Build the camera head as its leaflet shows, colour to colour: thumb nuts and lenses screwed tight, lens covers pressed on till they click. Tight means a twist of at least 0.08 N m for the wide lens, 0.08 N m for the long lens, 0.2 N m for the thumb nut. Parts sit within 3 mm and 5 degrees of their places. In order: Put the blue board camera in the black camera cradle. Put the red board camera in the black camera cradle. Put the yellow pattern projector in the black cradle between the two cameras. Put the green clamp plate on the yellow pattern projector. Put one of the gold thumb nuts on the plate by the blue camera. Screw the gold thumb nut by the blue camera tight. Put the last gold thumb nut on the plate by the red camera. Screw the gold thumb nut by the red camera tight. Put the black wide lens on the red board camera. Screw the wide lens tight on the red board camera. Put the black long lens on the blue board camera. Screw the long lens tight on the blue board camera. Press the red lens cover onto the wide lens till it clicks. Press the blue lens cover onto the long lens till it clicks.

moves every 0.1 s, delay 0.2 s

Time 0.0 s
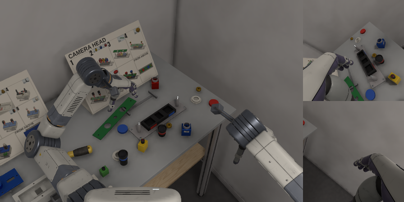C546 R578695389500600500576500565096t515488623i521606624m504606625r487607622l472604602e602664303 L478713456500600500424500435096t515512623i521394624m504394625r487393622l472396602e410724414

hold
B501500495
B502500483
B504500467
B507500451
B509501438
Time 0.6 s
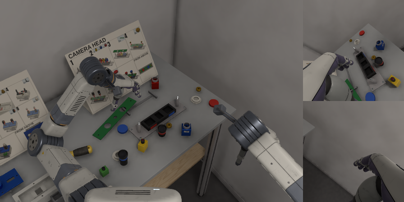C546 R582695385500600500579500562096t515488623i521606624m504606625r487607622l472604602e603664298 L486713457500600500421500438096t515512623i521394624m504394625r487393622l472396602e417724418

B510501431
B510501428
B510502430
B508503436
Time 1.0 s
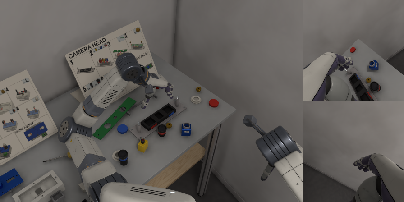C546 R601695368500600500589500546096t515488623i521606624m504606625r487607622l472604602e604664279 L520713457500600500411500454096t515512623i521394624m504394625r487393622l472396602e444724432

B507502446
B505501461
B503501477
hold
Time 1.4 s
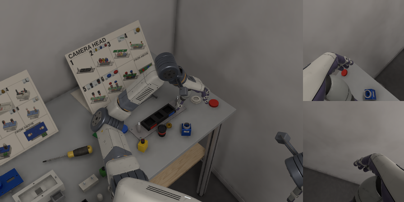C546 R613695352500600500595500531096t515488623i521606624m504606625r487607622l472604602e602664263 L547713452500600500405500469096t515512623i521394624m504394625r487393622l472396602e468724439

hold
hold
hold
hold
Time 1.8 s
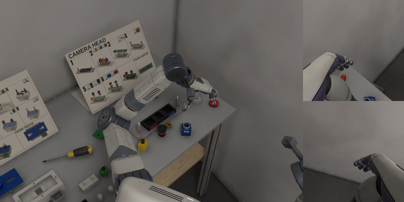C546 R613695350500600500596500530096t515488623i521606624m504606625r487607622l472604602e601664262 L549713452500600500404500470096t515512623i521394624m504394625r487393622l472396602e470724440

hold
hold
hold
hold
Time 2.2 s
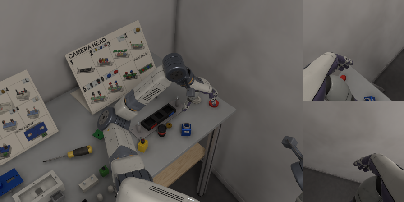C546 R613695350500600500596500530096t515488623i521606624m504606625r487607622l472604602e601664262 L549713452500600500404500470096t515512623i521394624m504394625r487393622l472396602e470724440

Li501500500r500507501l500501500
Li502500500m501500500r500533498l502518507
Lm502500500r502561474l505549500
Li502500500r502554453l507562474
Lr504530452l505543454
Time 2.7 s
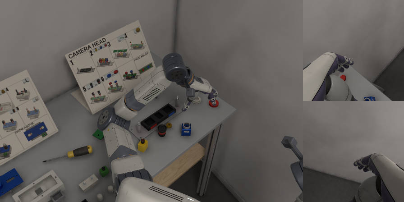C546 R613695350500600500596500530096t515488623i521606624m504606625r487607622l472604602e601664262 L549713452500600500404500470096t515512623i522395624m505394625r487417622l473407607e470724440

Lr502507473l503514462
Lr500501491l501500481
Lr500499495l501499493
hold
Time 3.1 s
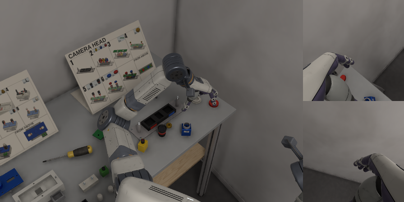C546 R613695350500600500596500530096t515488623i521606624m504606625r487607622l472604602e601664262 L549713452500600500404500470096t515512623i524395624m506394625r490461570l478461565e470724440

L501500500r500500498
L504499499500498501500r500500499
L507498498499496501500e504492503
L510498497499495502500e506490504
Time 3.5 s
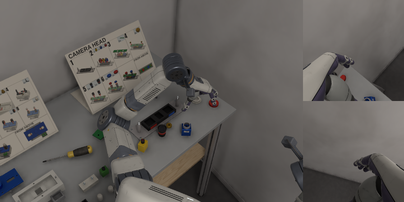C546 R613695350500600500596500530096t515488623i521606624m504606625r487607622l472604602e601664262 L549713452500600500405500470096t515512623i524395624m506394625r490460567l479461560e470723440

L512498497499494502500e508487505
L513497498499492503500e505483505
L513497499499489503500e505480505
L512496501500487503500e505477505
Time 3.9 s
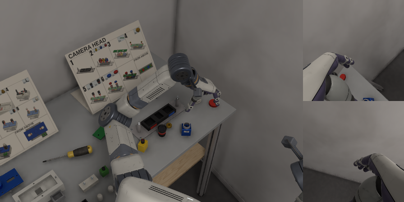C546 R613695350500600500596500530096t515488623i521606624m504606625r487607622l472604602e601664262 L553712450497600499407497463096t515512623i524395624m506394625r490460566l479461560e472718442

L510497503501485503500e503476504
L507497506501482503500e501474503
L503498509501480502500e496473501
L498499513502479501500e494474499
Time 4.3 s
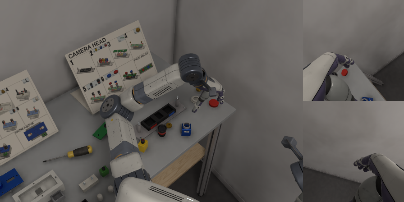C546 R613695350500600500596500530096t515488623i521606624m504606625r487607622l472604602e601664262 L558711451493600498416492446096t515512623i524395624m506394625r490460566l479461560e474708443

L494499517502477501500e491474498
Re500500499 L489499520502476500500e489476496
L485500522502476499500
L480500525503475498500e482480493
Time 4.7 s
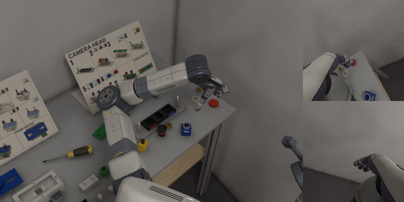C546 R613695350500600500596500530096t515488623i521606624m504606625r487607622l472604602e601664262 L556710457491600497436492423096t515512623i524395624m506394625r490460566l479461560e471698443

L476502526503475498500e482482492
L476503523502477498500e483486492
L475504522502479498500e484488492
L476504519502482498500e483492492
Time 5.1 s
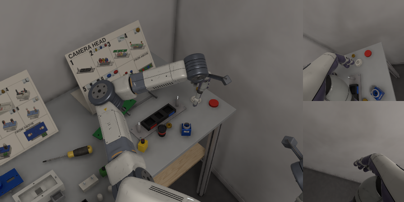C546 R613695350500600500596500530096t515488623i521606624m504606625r487607622l472604602e601664261 L549711466495600498465496406096t515512623i524395624m506394625r490460566l479461560e463690440

L478504516502484498500e486494493
L482503513501487498500e488496494
L487503509501491498500e492498496
L492501506501495499500
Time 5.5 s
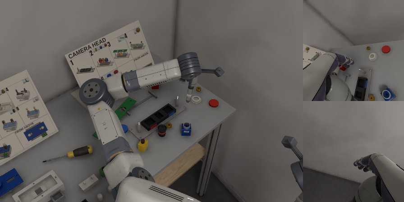C546 R613695350500600500596500530096t515488623i521606624m504606625r487607622l472604602e601664261 L540712474499600499489499401096t515512623i524395624m506394625r490460566l479461560e458687437

L496501502
hold
hold
hold
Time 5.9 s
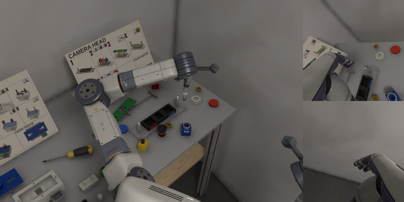C546 R613695350500600500596500530096t515488623i521606624m504606625r487607622l472604602e601664262 L537713476500600500496500400096t515512623i524395624m506394625r490460566l479461560e456687436

R500501500 L500502500
R500507500e500508500 L500508500e501508501
R500516500e500517500 L500516500e501516500
R500524500e500524500 L501523500e501523500
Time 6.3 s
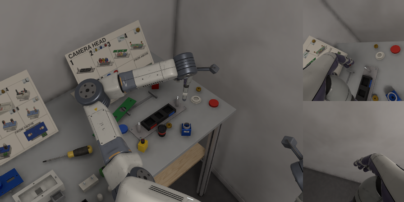C546 R613696350500600500596500530096t515488623i521606624m504606625r487607622l472604602e601664261 L537714476500600500496500400096t515512623i524395624m506394625r490460566l479461560e456687436

R500525500e500524500 L500525501e500523500
R500522500e500522500 L500523500e501523500
R500515500e499517500 L499515500e501520501
R500507500 Le502511501
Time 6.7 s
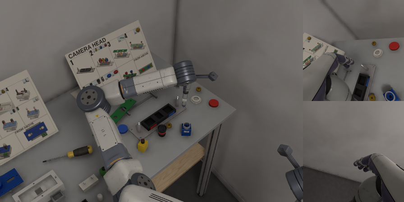C546 R613706350500600500596500530096t515488623i521606624m504606625r487607622l472604602e602674261 L537724476500600500496500400096t515512623i524395624m506394625r490460566l479461560e456697436

L500501500
hold
hold
hold
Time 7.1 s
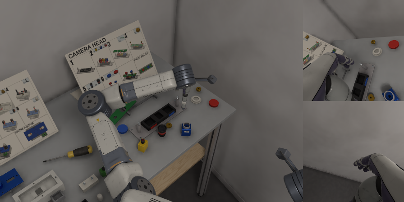C546 R613707350500600500596500530096t515488623i521606624m504606625r487607622l472604602e601676261 L537725476500600500496500400096t515512623i524395624m506394625r490460566l479461560e456699436

L504511495t500498501i500503501m500502500
L508523491500499500500t500488501i500515501m500512500
L512536487t500489501
L513542487t500487501i500511500m500512500
L511545488t500488500i500510500m500512500
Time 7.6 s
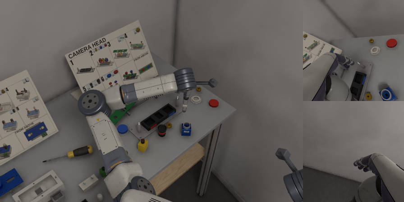C546 R613707350500600500596500530096t515488623i521606624m504606625r487607622l472604602e601676261 L539731474500600500497500400087t515505624i524405626m506401625r490460566l479461560e457700436

L508542491t500489500i500504500m500512500
L504535494t500496500i500504500m500505500
L502528497i500500499
L501516499t500492500i499505500m500503500r500500499l500500499
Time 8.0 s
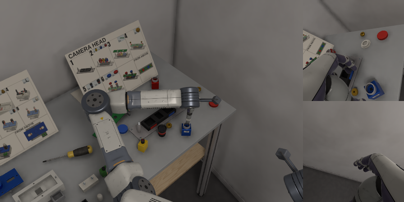C546 R613707350500600500596500530096t515488623i521606624m504606625r487607622l472604602e601676261 L543748469500600500497500400061t515491625i524415626m506416625r490460566l479461560e458701437

L500506500t500497500i500502500m500502500l500501500
Lt500490499i500506500m500506499r500500499l500500499
Lt500502500i500499500m501500500r500500501l500500501
Li500499500r500500501
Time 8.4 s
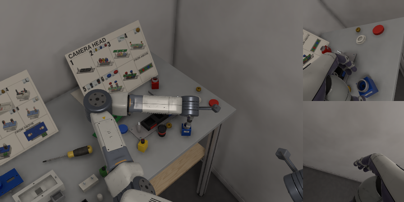C546 R613707350500600500596500530096t515488623i521606624m504606625r487607622l472604602e601676261 L543754469500600500497500400054t515487625i524418625m506418625r490460566l479461559e459701437

L500504500
L500513500499500500500m500499500
L500520500
L500523500
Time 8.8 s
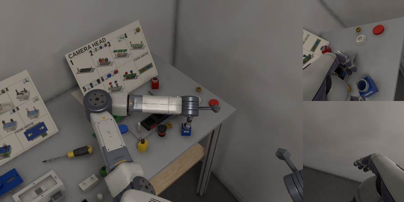C546 R613707350500600500596500530096t515488623i521606624m504606625r487607622l472604602e601676261 L543755469500600500497500400055t515488625i524418625m507418625r490460567l479461560e459701437

L500522500500501500500
L500519500
L500513500
hold
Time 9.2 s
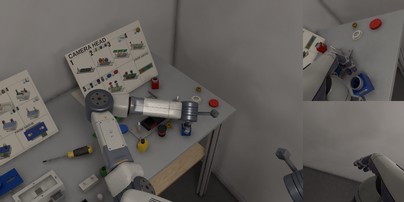C546 R613707350500600500596500530096t515488623i521606624m504606625r487607622l472604602e601676261 L543764469500600499496499400055t515488625i524418625m507418625r490460567l479461560e459701438

L500502500
hold
hold
Lt500495500i500505500m500505500
hold
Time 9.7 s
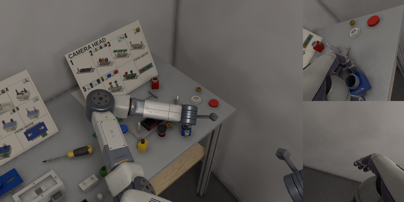C546 R613707350500600500596500530096t515488623i521606624m504606625r487607622l472604602e601676261 L543766469500600499496499400055t515488625i524418625m507418625r490460567l479461560e460701438

Li500505500m500505500
Lt500496500i500505500m500505500
Lt500496500i500505500m500505500
Lt500496500i500505500m500505500
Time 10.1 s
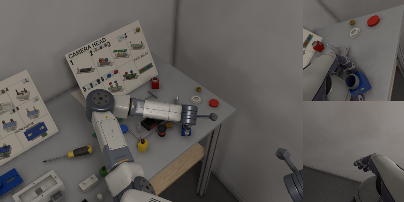C546 R613707350500600500596500530096t515488623i521606624m504606625r487607622l472604602e601676261 L543766469500600499496499400044t515483625i524424625m507424625r490460567l479461560e460701438

Lt500495500i500505500m500505500
Lt500495500i500505500m500505500
Lt500495500i500506500m500505500
Lt500494499i500503499m500503499r500500499l500500499
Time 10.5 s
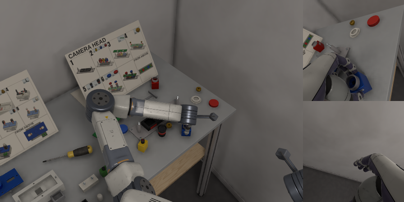C546 R613707350500600500596500530096t515488623i521606624m504606625r487607622l472604602e601676261 L543766469500600499496499400034t515479625i524430626m507430626r490460567l479461560e460701438

Lt501482495i499508498m499507497r500500497l500500498
Lt502470490i498513496m499512495l501500497
Lt503468489i498515495m499514494r500500497
L500499500i498517495m500516494r500500497l501499497
L500497500r500500497
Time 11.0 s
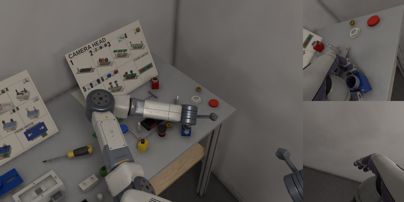C546 R613707350500600500596500530096t515488623i521606624m504606625r487607622l472604602e601676261 L543766469500600499496499400030t515476624i523431625m506431625r490460564l479461557e460701438

L501494500t503469489r500500497l500500498
L499489502500497500500r500500497l500500498
L496482505500492500500
L492479512500487500500r500499497l500499498
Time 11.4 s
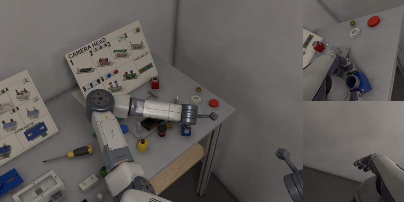C546 R613707350500600500596500530096t515488623i521606624m504606625r487607622l472604602e601676261 L543765469500600499496499400030t515476624i524431625m507431625r490460560l479460555e460701438

L487483520500483500500
L483489526500481500500
L481493528500480500500r499499499l500499498
L481494528500479500500
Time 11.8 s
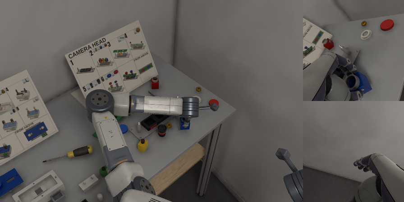C546 R613707350500600500596500530096t515488623i521606624m504606625r487607622l472604602e601676261 L539758475500600499515499401030t515476624i524431625m507431625r490459557l479459552e460702438

L481495528500479500500
L481497528500479501500t504469489r500498499
L481498528500480501500
L482501527501481500500
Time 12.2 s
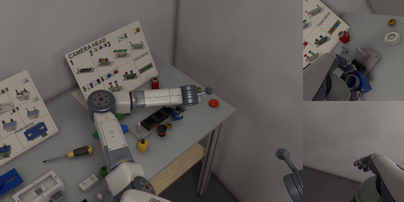C546 R613707350500600500596500530096t515488623i521606624m504606625r487607622l472604602e601676261 L532756486501600499543499410030t515476624i524431625m507431625r490458557l478458551e462704440

L484504524501482500500
L488505517501486501500
L494503508500493501500
hold
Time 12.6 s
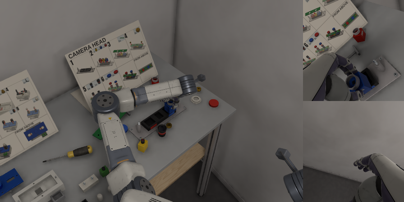C546 R613707350500600500596500530096t515488623i521606624m504606625r487607622l472604602e601676261 L525756496501600499565499424030t516476624i524431625m507431625r490457556l478458551e466708441

L500499500
hold
hold
L500502501501500500500
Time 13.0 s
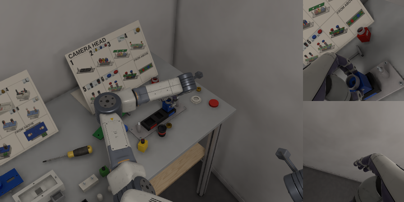C546 R613707350500600500596500530096t515488623i521606624m504606625r487607622l472604602e601676261 L524757498500600499567499426030t516476624i524431625m507431625r490457556l478458551e466708441

L499503501501500499500
L499504501
L499504501
L500505500
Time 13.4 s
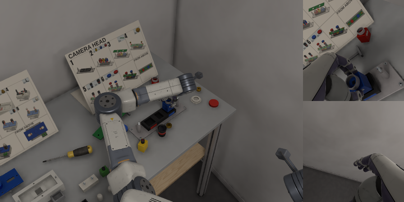C546 R613707350500600500596500530096t515488623i521606624m504606625r487607622l472604602e601676261 L524758498501600500567500426030t516476624i524431625m507431625r490457556l478458551e466708441

L500505500
hold
hold
hold
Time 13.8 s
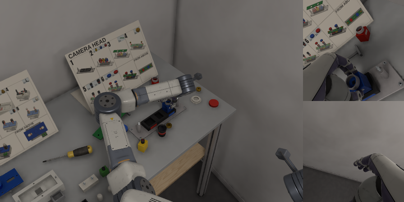C546 R613707350500600500596500530096t515488623i521606624m504606625r487607622l472604602e601676261 L524760498501600500567500426030t516476624i524431625m507431625r490457556l478458551e466708441

L500501500
L500503499500499500500
L500505499
L500506500
L500506500
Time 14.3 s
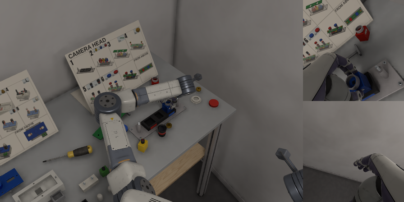C546 R613707350500600500596500530096t515488623i521606624m504606625r487607622l472604602e601676261 L524761498501600500568499426030t516476624i524431625m507431625r490457556l478458551e466708441

L500505500
L500503499
hold
hold
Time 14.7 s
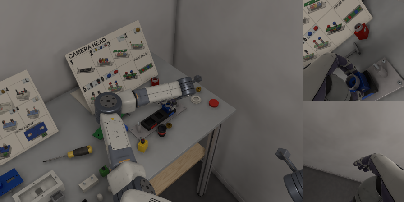C546 R613707350500600500596500530096t515488623i521606624m504606625r487607622l472604602e601676261 L524763498501600500568499426030t516476624i524431625m507431625r490457556l478458551e466708441

hold
L500500500t501484496i499509498m499508497
Lt499500500i500501500m500501500
Lt500502500i500498500m500498500
Lt500503500i500496500m500496500
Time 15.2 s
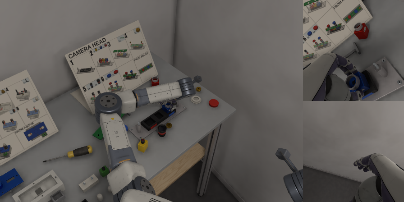C546 R613707350500600500596500530096t515488623i521606624m504606625r487607622l472604602e601676261 L524763498501600500568500426032t515477625i524431625m507431625r490457556l478458551e466708441

Lt500509500i500489500m500490500r500501502l500501501
Lt500514500i500486500m500486500r500503503l501502505
Lt500510500i500491500m499490500r500501505l500501504
Lt500504500m499496500r500501503l501502504
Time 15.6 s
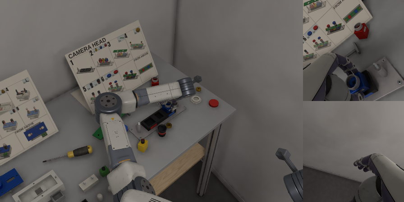C546 R613707350500600500596500530096t515488623i521606624m504606625r487607622l472604602e601676261 L524763498501600500568499426051t515486625i524420626m507421625r490458558l478460552e466708441

Lr500500502l500501504
Lr500500502l501501504
Lt500499500r500500502
L500499500r500500502
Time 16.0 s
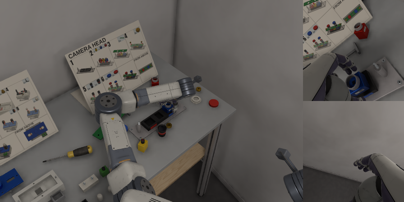C546 R613707350500600500596500530096t515488623i521606624m504606625r487607622l472604602e601676261 L524763498501600500568499426059t515490625i524417626m506416625r490459562l478461558e466708441

L500492500500502500500r500500502l500500501
L500479501500505500500r500500502
L496470510500510500500r500500502
L491469526500516500500
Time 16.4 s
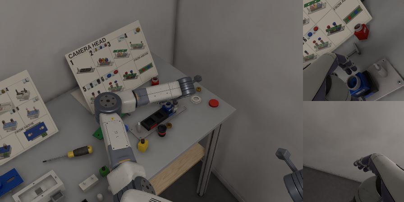C546 R613707350500600500596500530096t515488623i521606624m504606625r487607622l472604602e601676261 L524760498501600500566499425058t515490625i524417626m506416625r490459564l479461559e465707441

L486476542500519501500r500501501
L484484551500520500500
L484492554500521500500
L484496555501521500500
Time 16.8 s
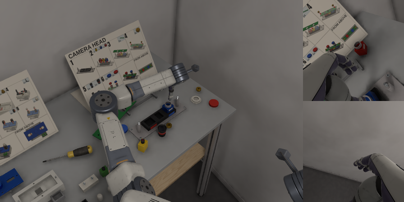C546 R613707350500600500596500530096t515488623i521606624m504606625r487607622l472604602e601676261 L519750512500600499546499411058t515490625i524417626m506416625r490460566l479461559e463705440

L484499554501520500500
L484503553501519500500
L486510545502518500500
L490516533502514500500
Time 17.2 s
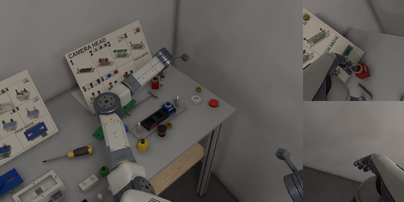C546 R613707350500600500596500530096t515488623i521606624m504606625r487607622l472604602e601676261 L512748534500600499519499402058t515490625i524417626m506416625r490460566l479461559e469711442

L494514520502509500500
L498508509501505500500
hold
hold
